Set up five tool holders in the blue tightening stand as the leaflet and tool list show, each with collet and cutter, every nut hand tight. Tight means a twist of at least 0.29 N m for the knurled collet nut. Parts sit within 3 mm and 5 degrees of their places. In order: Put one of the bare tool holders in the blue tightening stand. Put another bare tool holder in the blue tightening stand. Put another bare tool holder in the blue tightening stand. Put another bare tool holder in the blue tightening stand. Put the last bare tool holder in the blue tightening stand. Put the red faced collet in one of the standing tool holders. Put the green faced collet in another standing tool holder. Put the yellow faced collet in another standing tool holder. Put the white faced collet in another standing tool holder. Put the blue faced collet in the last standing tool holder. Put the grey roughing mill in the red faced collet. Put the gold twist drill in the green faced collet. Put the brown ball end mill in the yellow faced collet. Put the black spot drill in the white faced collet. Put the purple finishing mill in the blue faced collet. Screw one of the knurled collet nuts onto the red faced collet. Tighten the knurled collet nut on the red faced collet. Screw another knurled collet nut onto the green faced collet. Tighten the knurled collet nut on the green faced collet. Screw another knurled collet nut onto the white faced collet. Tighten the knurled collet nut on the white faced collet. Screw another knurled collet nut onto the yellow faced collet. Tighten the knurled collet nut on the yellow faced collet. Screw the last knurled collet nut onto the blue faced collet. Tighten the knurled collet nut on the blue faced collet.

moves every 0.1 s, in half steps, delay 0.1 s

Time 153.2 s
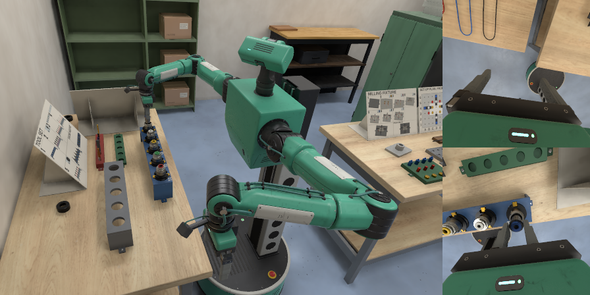C534 R418696605500600500468500595032e477644677 L508666372500600499467501594110e599625379

R502534500
R502522502
hold
hold
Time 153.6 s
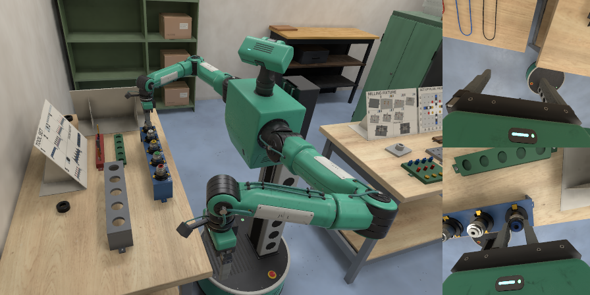C534 R418703605500600500468500595032e477645677 L508666372500600499467501594110e599625379

hold
R502500500500500500512
hold
hold
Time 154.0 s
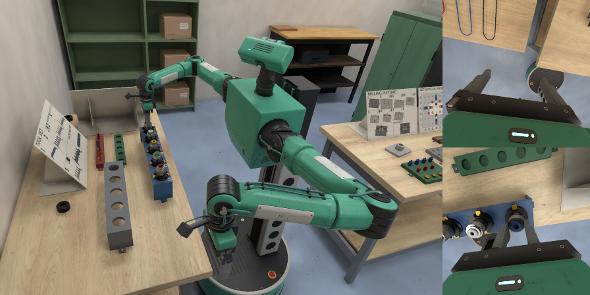C534 R418704605500600500468500595043e477645677 L508666372500600499467501594110e599625379

hold
R502490500
R502472502e496490500
R486458491e480488491
R463450476e457490474
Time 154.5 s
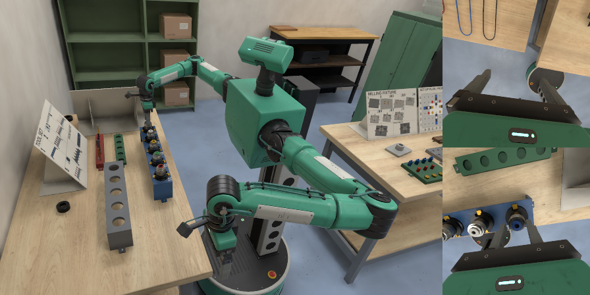C534 R418701605500600500468500595044e477644677 L508666372500600499467501594110e599625379

R438464459500500500490e434496455
R421490446e421500440
R411508439e415502430
R411514439500502502500e420502426
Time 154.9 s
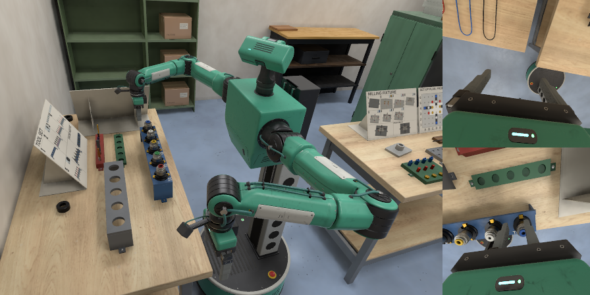C534 R406695597500600500468500595034e465643668 L508666372500600499467501594110e599625379

R411514439500502502500
R411514439
R409514439
R409514439500502502500
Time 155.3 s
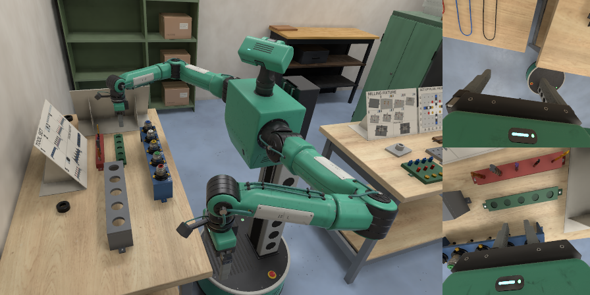C534 R386698583500600500469500595034e449644652 L508666372500600499467501594110e599626379

R411518439
R419526444
R438532459
R467538480
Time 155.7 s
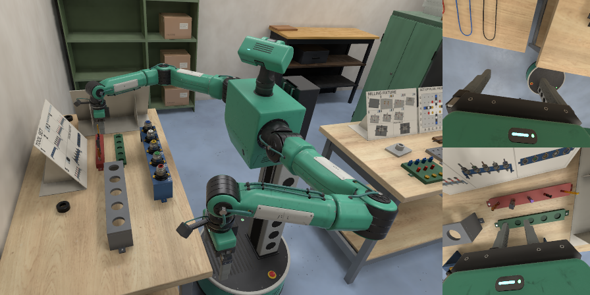C534 R367702570500600500470500595034e437646632 L507666372500600499467501594110e600626379

R490534497
R500524504
R500512504
R500506502
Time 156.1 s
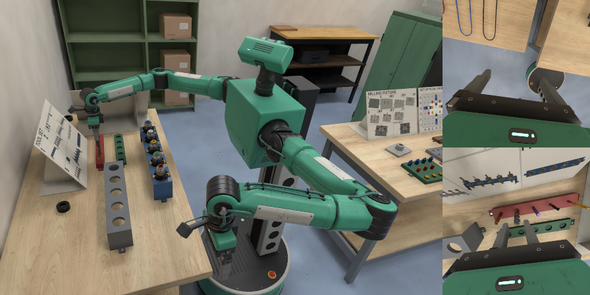C534 R362709567500600500470500595034e435649626 L508666372500600499467501594110e600626379

hold
hold
hold
hold
hold
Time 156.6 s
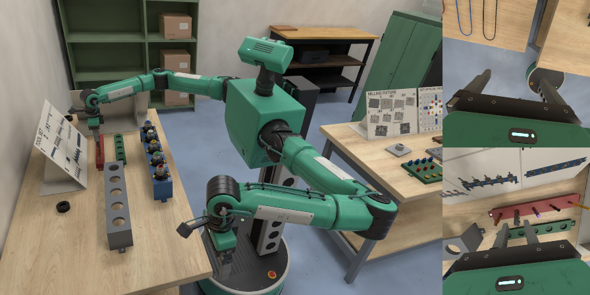C534 R362710567499600500470500595034e435649626 L508666372500600499467501594110e600626379

hold
R502510504
R502524506500500498500
R502546506
R502560502
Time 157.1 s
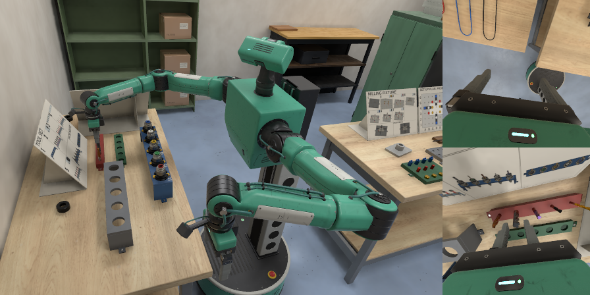C534 R362713568500600500470500595034e435650626 L508666372500600499467501594110e600626379

R502560502
R504550502
R502534500
R502520500
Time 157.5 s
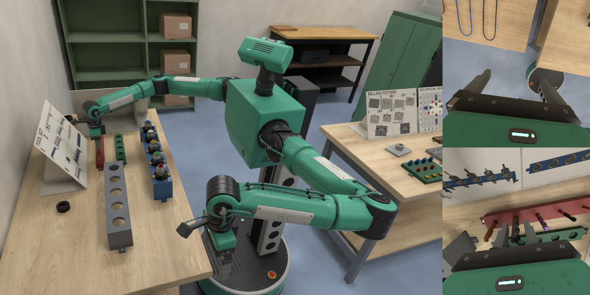C534 R362726568501600501470500595034e435656625 L507666372500600499467501594110e600626379

hold
hold
R502498502498500500466
hold
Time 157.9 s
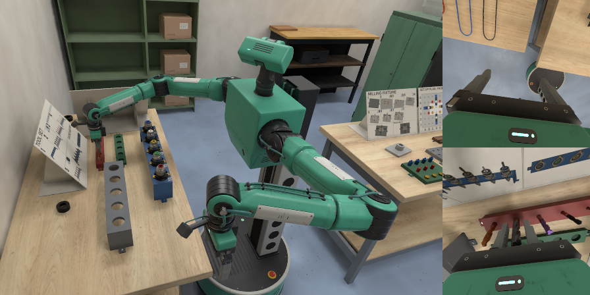C534 R362727568500600500470500595032e435657624 L508666372500600499467501594110e600626379

hold
hold
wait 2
R502482502e496486496
R502460500
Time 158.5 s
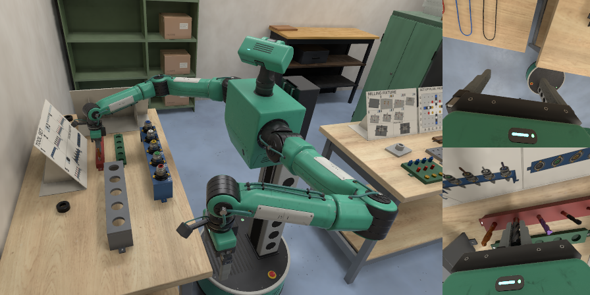C534 R362727568500600500470500595015e435657625 L508666372500600499467501594110e600626379

R506428498
R514406495
R537404480
R562422463
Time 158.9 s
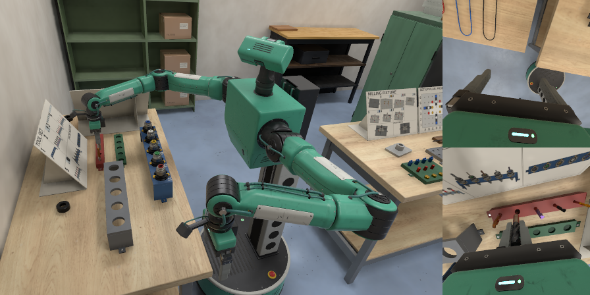C534 R364711567500600500470500595015e435650627 L507666372500600499467501594110e600626379

R579444450
R587460444
R591470441
R593470441
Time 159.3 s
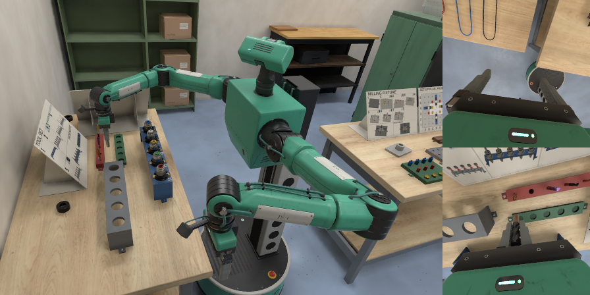C534 R381701555500600500470500595015e437645631 L508666372500600499467501594110e600626379

R595470441
R593470441500500500500
R593470441e487486475
R593470439e488484467
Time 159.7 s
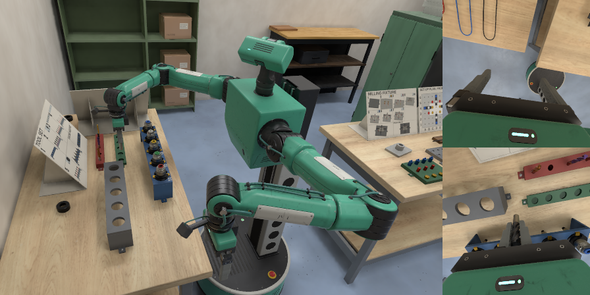C534 R401695542500600500470500595015e436644629 L508666372500600499467501594110e600626379

R593470441500498498500e486486461
R593470441e486484459
R593468443e484486451
R591470443e485486447
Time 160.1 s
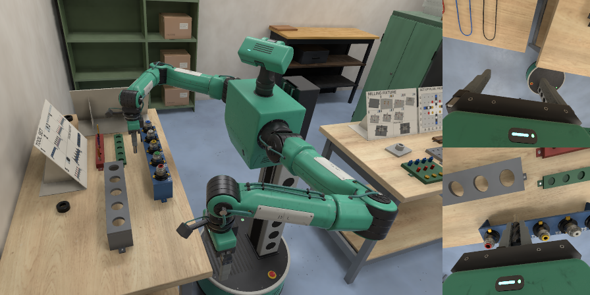C534 R420689529500600500469500595015e433640622 L508666372500600499467501594110e600626379

R591470441
R593474443
R589474444
R581488450
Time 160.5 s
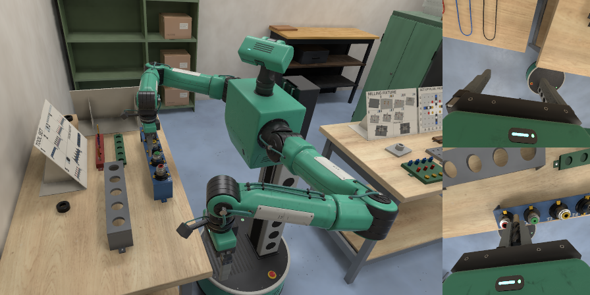C534 R440683516500600500469500595015e430636610 L508666372500600499467501594110e600626379

R554508467
R527526485
R508528500
R502518504
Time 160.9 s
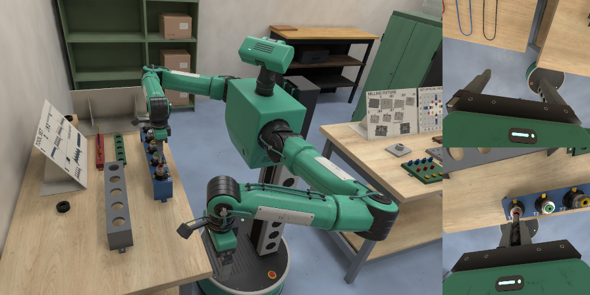C534 R450686509500600501469500595015e429637600 L508666372500600499467501594110e599625379

R502506502
R502502500
hold
hold
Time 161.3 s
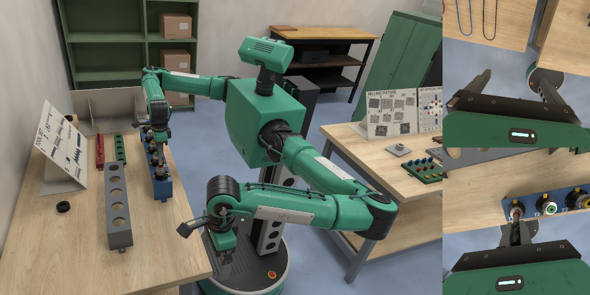C534 R450688509500600500469500595015e429638600 L508666372500600499467501594110e600626379

hold
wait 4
R502498504
R502498506
hold
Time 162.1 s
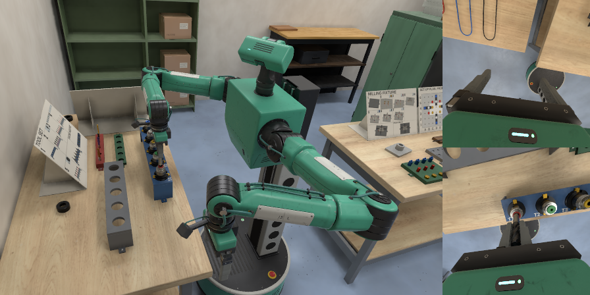C534 R449688509500600500469500595015e429638600 L508666372500600499467501594110e600626379

hold
hold
R502504504
R504512506498498502500
R504518504
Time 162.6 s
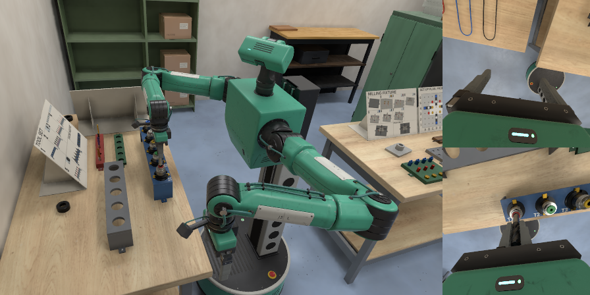C534 R450689510500600500469500595015e429639600 L508666372500600499467501594110e600626379

R502522504500500500500
R500532502
R500540504
R502536504
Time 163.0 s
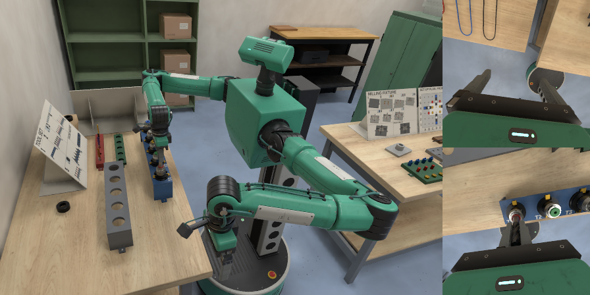C534 R450695510500600500468500595015e429642601 L508666372500600499467501594110e600626379

R502526504e500508496
hold
hold
R500498504
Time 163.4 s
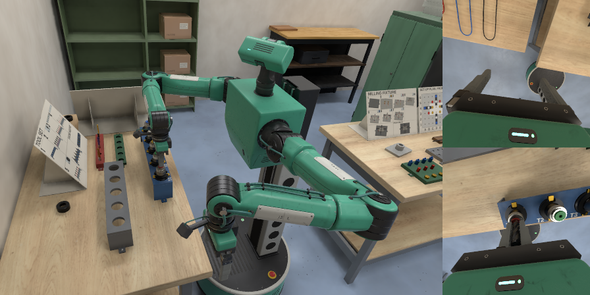C534 R450700510500600500468500595015e429644601 L508666372500600499467501594110e600626379

hold
R500500504500500500516
hold
R502498502
hold
